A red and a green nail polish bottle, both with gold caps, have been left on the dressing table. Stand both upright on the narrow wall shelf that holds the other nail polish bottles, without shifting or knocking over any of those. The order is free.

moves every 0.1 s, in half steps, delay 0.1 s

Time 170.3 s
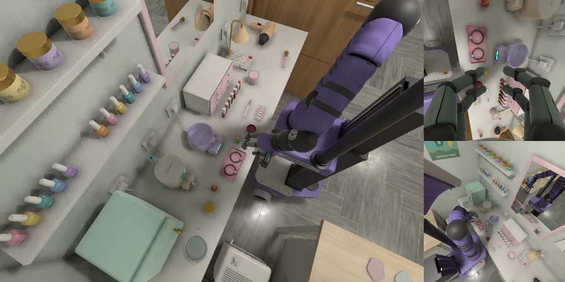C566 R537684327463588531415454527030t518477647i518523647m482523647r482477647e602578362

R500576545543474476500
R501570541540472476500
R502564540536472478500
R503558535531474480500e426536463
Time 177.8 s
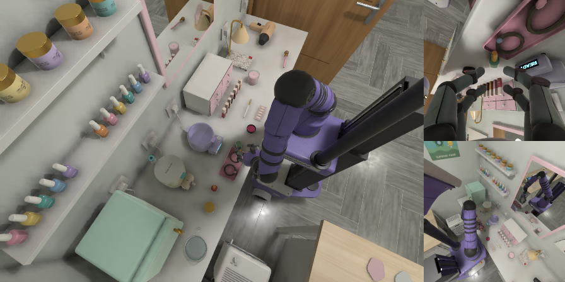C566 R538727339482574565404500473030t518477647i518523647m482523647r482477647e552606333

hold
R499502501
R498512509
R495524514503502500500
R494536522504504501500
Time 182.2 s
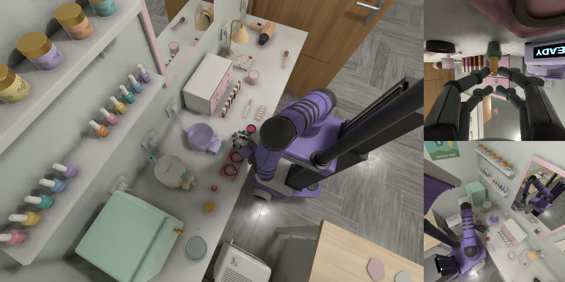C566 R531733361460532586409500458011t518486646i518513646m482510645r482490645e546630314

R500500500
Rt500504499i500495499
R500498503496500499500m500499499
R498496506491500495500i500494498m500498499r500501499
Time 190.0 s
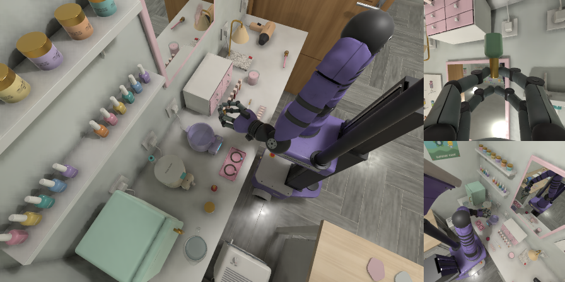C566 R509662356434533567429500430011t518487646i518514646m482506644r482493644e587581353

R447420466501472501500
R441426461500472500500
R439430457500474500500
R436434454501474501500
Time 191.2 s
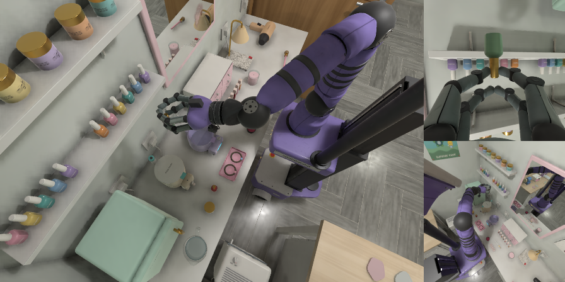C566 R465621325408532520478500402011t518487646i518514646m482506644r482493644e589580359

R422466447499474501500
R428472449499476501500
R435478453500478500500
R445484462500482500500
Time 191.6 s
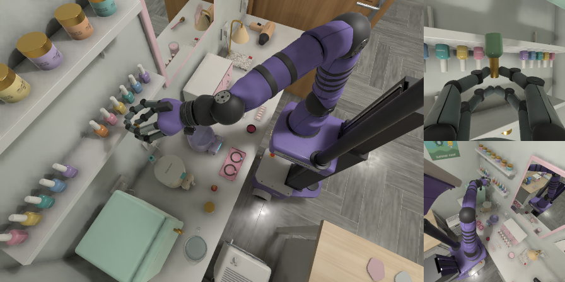C566 R446613312405532501499501400011t518487646i518514646m482506644r482493644e578584355

R454490470499486501500
R466492478499490501500
R478494483500492500500
R490496491
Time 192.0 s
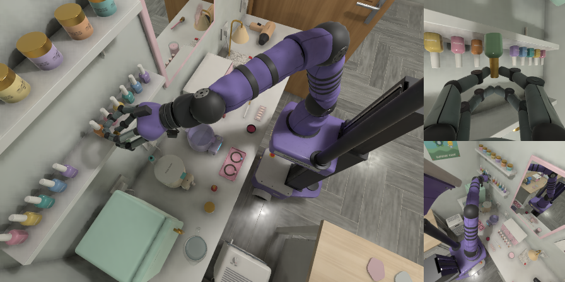C566 R437610305406532492509500400011t518487646i518514646m482506644r482493644e568588353

hold
R501500501499500501500
hold
hold
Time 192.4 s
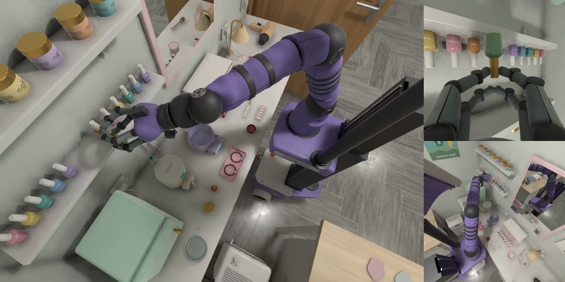C566 R436610305406532491510500400011t518487646i518514646m482506644r482493644e567589353

hold
R490500491500496500500
R476500482500490500500
R463502472500486500500
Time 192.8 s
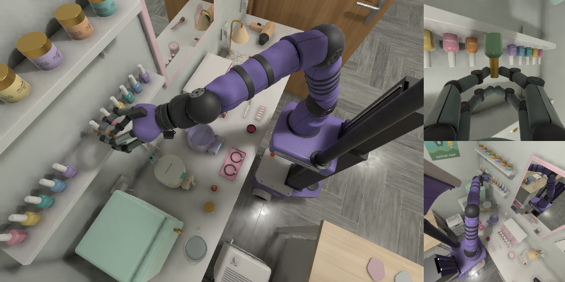C566 R435610303406532489512500401011t518487646i518514646m482506644r482493644e566589353

R454502467500482500500
R446502465500480500500
R443502468499482501500
R446504476499486501500
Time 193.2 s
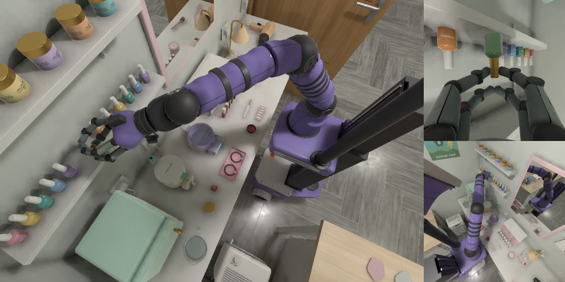C566 R425611296408533478524500403011t518487646i518514646m482506644r482493644e554597354

R450502485499488501500
R453504499
R459508504
R472510502501500501500
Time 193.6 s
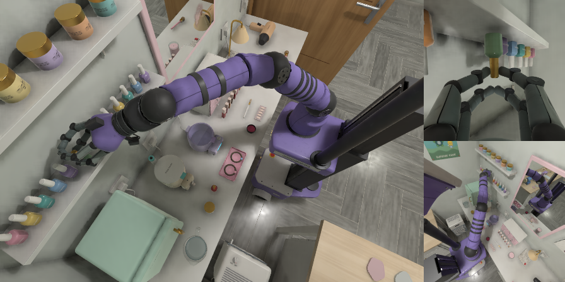C566 R413612293410532470532500405011t518487646i518514646m482506644r482493644e541609353

R482514502
R490512502
R496508502
R499504499
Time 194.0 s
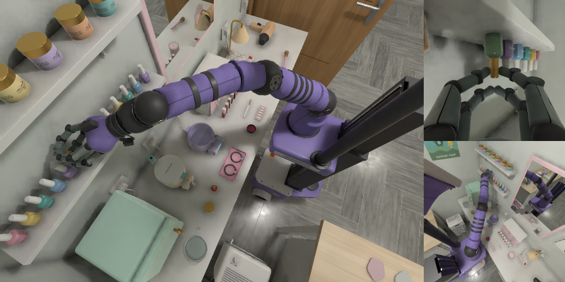C566 R409615294410532470531500405011t518487646i518514646m482506644r482493644e536614351

R500504500
hold
hold
R499502499t500503499i500494498r500501500
Rt500501500i500498500m500499500
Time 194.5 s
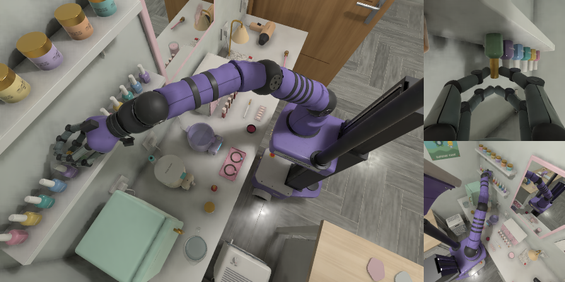C566 R409615294410531470532500405011t518487646i518514646m482506644r482493644e536614351

R500500500t500499500i500501500m500501500r500499500
R503500500t500499500m500502500r500499500
R513498501t500498500i500502500m500502500r500498500
R527492503t500498500i500503500m500503500r500497500
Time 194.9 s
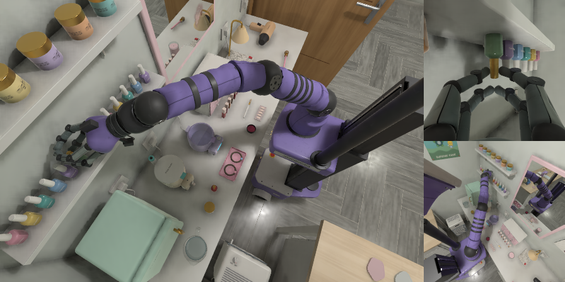C566 R409615294410532470531500405013t518486646i518515646m482507644r482492644e536614351

R547488504500502500500t500496500i500504500m500504500r500496500
R562490502500504497500i500503500m500508501r500493501
R579498501500506497500m500508502r500493502
R594506500501510496500t500499500m500507502r500494502
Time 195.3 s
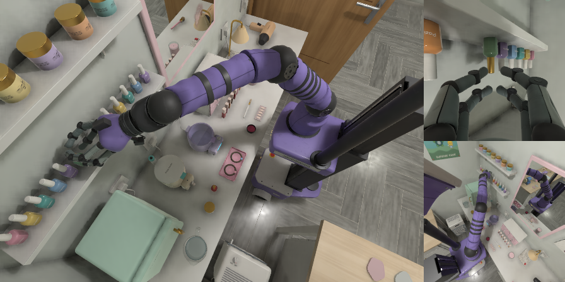C566 R418614294410532472530500405020t518482646i518518646m482512644r482488644e546603354

R602514497502514494500t500499500i500501500r500496501
R602524494501516493500m500503501r500497501
R599532491502520491500
R596540489502522491500
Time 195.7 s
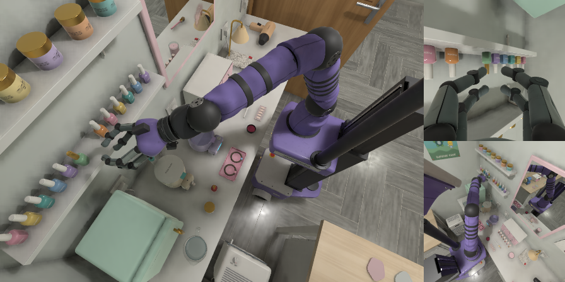C566 R440617294409535480521500402023t518481646i518519646m482518646r482482646e567589351

R590550486502522491500
R583560488501522490500
R576570490501520490500
R572578489501518490500
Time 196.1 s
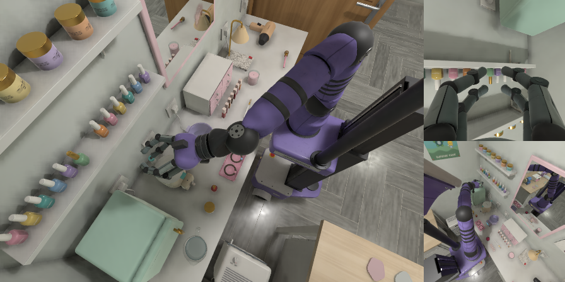C566 R460628292409541495505500400023t518481646i518520646m482519646r482481647e579585349

R567582490499518489500
R563582492499518489500
R560584492499516489500
R558588492499516489500
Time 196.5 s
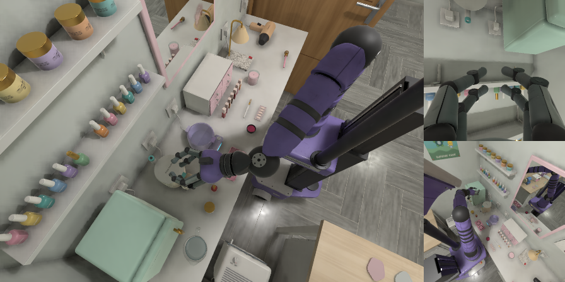C566 R476646291412547507491500400023t518481646i518520646m482519646r482481647e581585345

R556588494499516489500
R555588495499514489500
R554588497498514490500
R551590497498514490500
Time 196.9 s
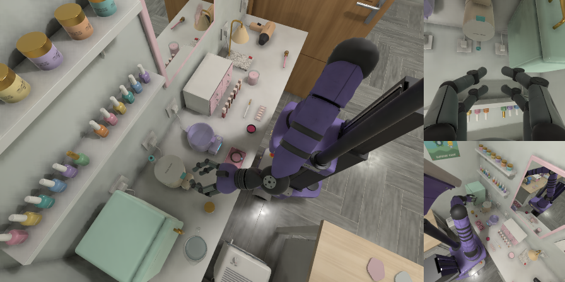C566 R487663290417554516481500402023t518481646i518520646m482519646r482481647e579588338

R549592496498514490500
R549590496498514490500
R549590499498514490500
R548590497497514492500
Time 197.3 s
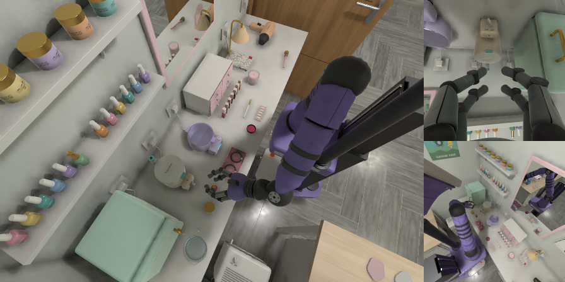C566 R500686289424560524470500405023t518481646i518520646m482519646r482481647e575593330

R542584498497512492500
R537574498497510492500
R531562501497510492500
R525550499497508495500
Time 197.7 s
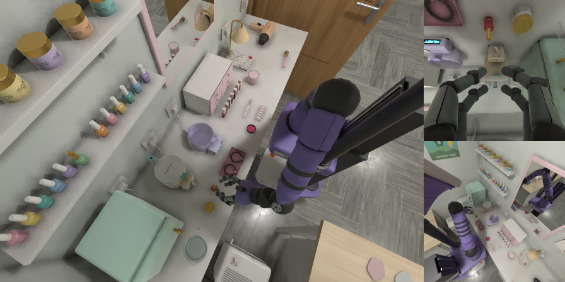C566 R510705289430565530461500408023t518481646i518520646m482519646r482481647e571600320

R518538498498504496500
R514526499500502497500
R507514501499502499500
hold
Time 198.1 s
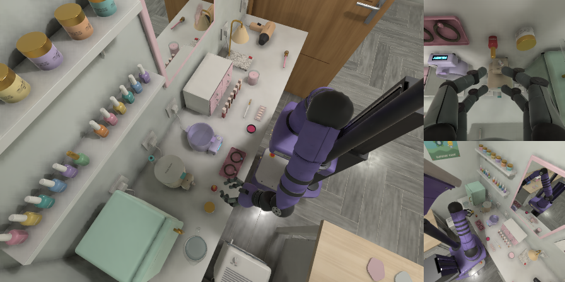C566 R514714289434568532457500410023t518481646i518520646m482519646r482481647e570605316

R500498500
hold
hold
hold
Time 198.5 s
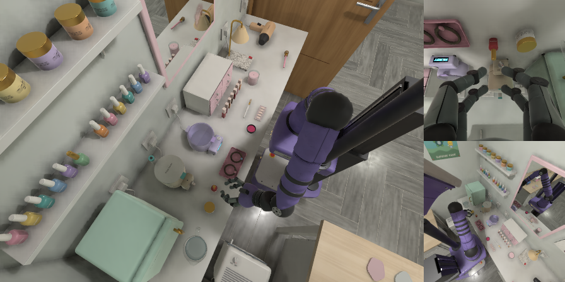C566 R515715289434568532456500410023t518481646i518520646m482519646r482481647e570605316

R496506502502500504500t500498500i500502500m500502500r500498500
R492512503505500510500
R489520506508500515500m500502500r500498500
R484528509510500519500e491540462
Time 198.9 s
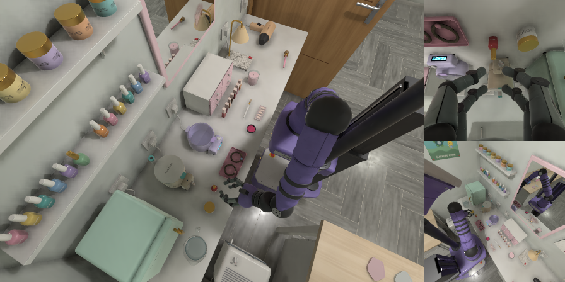C566 R513717289431564534456500410026t518479646i518521646m482521646r482479647e570607314

R478536513511500523500
R474542514514500526500
R474540514514500526500
R474536514510498525500
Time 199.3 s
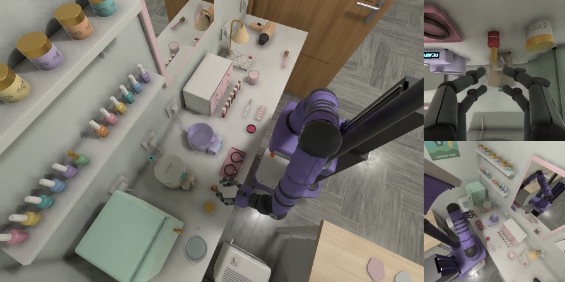C566 R508725292421547539456501410027t518479646i518522646m482522647r482478647e568618304

R475532513508498521500
R477528511509500516500
R479520511506500511500
R485514511502500507500
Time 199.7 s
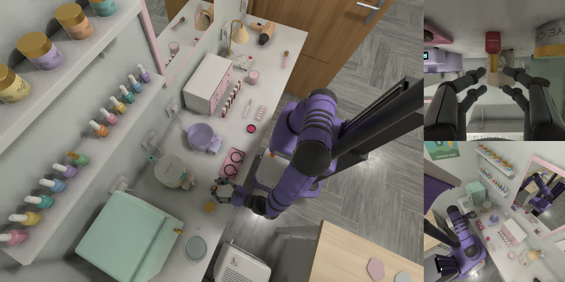C566 R502731295415532542456501410027t518479646i518522646m482522647r482478647e567632295

R492506506
hold
hold
hold
R501502499t500505500i500495500m500495500r500506500
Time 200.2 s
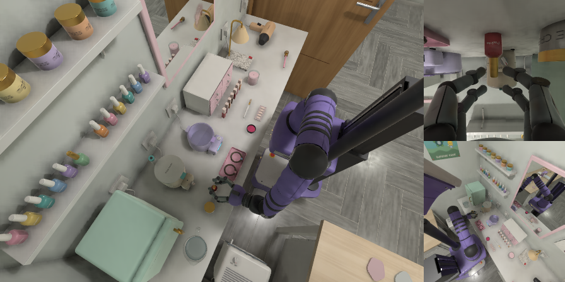C566 R500732296414530542456500410027t518479646i518522646m482522647r482478647e566635294

Rt500509500i500490500
Rt500504500i500496500m500495500
Rt500504500i500495500m500495500r500506500
Rt500503500i500497500m500495500
